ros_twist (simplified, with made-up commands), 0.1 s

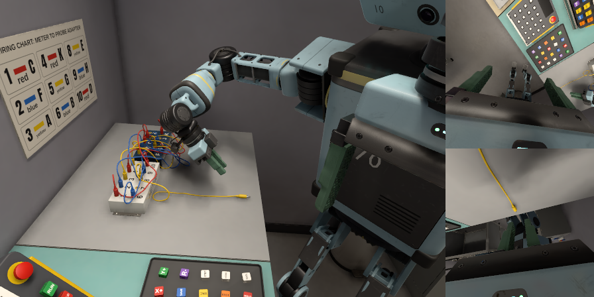R 252 -365 100, -49 45 -75, -68 -73 0, 22. L 486 115 417, 0 -1 -100, 0 -100 1, 110. Base. Camera 696 134 587, -56 -63 -53, -77 63 7

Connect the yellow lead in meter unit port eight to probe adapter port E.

right_twist: {linear: {x: -0.017, y: 0.084, z: -0.150}, angular: {x: 0.41, y: 0.40, z: 0.12}}
right_gripper: {position: 0.022}
left_twist: {linear: {x: 0.000, y: 0.000, z: 0.000}, angular: {x: 0.00, y: 0.00, z: 0.00}}
left_gripper: {position: 0.110}
cmd_vel: {linear: {x: 0.000, y: 0.000}, angular: {z: 0.00}}
